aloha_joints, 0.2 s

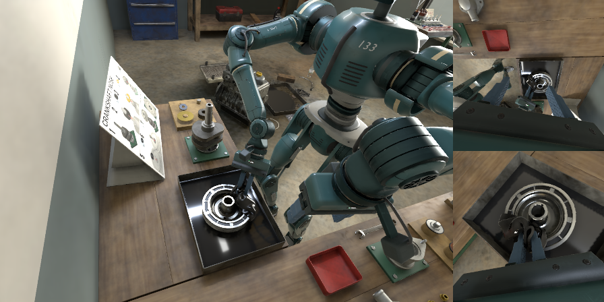R joints 86 2 -120 85 -127 40 69, 490 105 73, 41 35 -84, 64 -77 0, 12. L joints 109 48 -103 64 -67 98 82, 535 347 334, -9 -19 -98, 91 -42 0, 76. Torso joints 456. Base. Camera 819 443 699, -42 -58 -70, -86 49 11
[1.898, 0.840, -1.790, 1.124, -1.177, 1.718, 1.432, 0.69, 1.508, 0.033, -2.102, 1.483, -2.216, 0.705, 1.199, 0.11, 0.456, 0.000, 0.000, 0.000]

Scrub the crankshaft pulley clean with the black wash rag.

[1.892, 0.840, -1.791, 1.124, -1.179, 1.712, 1.430, 0.69, 1.537, 0.124, -2.154, 1.484, -2.154, 0.618, 1.111, 0.07, 0.459, 0.000, 0.000, 0.000]
